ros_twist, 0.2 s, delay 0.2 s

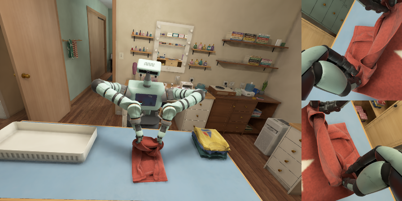R 556 -68 944, -22 -10 -97, 89 40 -24, 0, tips 13 36 103, 16 49 105, 3 48 105. L 559 75 944, -22 10 -97, -89 40 24, 0, tips 14 -36 102, 17 -49 104, 3 -49 104. Base. Camera 1221 -111 1514, -90 13 -41, 9 99 11

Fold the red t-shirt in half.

right_twist: {linear: {x: -0.004, y: 0.000, z: 0.002}, angular: {x: 0.00, y: 0.00, z: 0.00}}
right_gripper: {position: 0.000}
right_thumb: {thumb_x: 0.000, thumb_y: 0.000, thumb_z: 0.000}
right_index: {index_x: 0.000, index_y: 0.000, index_z: 0.000}
right_middle: {middle_x: 0.000, middle_y: 0.000, middle_z: 0.000}
left_twist: {linear: {x: -0.004, y: 0.000, z: 0.002}, angular: {x: 0.00, y: 0.00, z: 0.00}}
left_gripper: {position: 0.000}
left_thumb: {thumb_x: 0.000, thumb_y: 0.000, thumb_z: 0.000}
left_index: {index_x: 0.000, index_y: 0.000, index_z: 0.000}
left_middle: {middle_x: 0.000, middle_y: 0.000, middle_z: 0.000}
cmd_vel: {linear: {x: 0.000, y: 0.000}, angular: {z: 0.00}}
